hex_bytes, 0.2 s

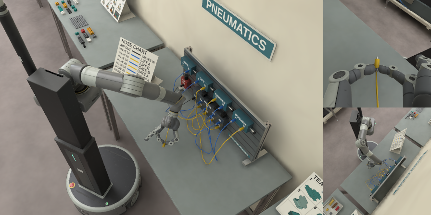R -18 1457 945, -29 74 -61, -95 -12 30, 6, tips 0 -17 158, 30 108 169, 0 13 160, -30 108 169. Base. Camera 1515, -2 76 64, 100 2 0

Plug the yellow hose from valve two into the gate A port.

80480F7F9800800800FFF80080F7F48007EA8118007E77E88007D0815800800800
